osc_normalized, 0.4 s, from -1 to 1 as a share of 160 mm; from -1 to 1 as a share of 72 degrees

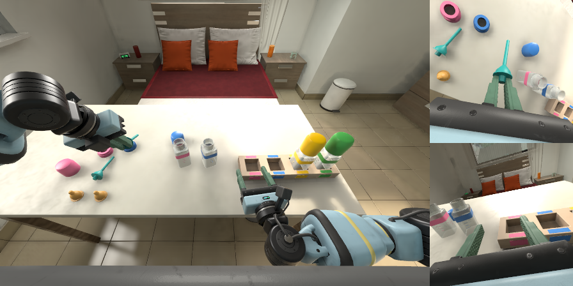R 449 -117 83, 97 14 -18, 14 -99 0, 72. L 487 264 175, 36 -11 -92, 31 -92 23, 13. Base. Head 0 49. Camera 199 0 508, 66 0 -75, 0 -100 0

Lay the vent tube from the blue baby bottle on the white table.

[-0.025, -0.352, -0.015, 0.001, 0.003, -0.045, -0.31, -0.092, 0.230, -0.235, 0.096, -0.127, -0.121, 0.86, 0.000, 0.000, 0.000, 0.000, 0.000]
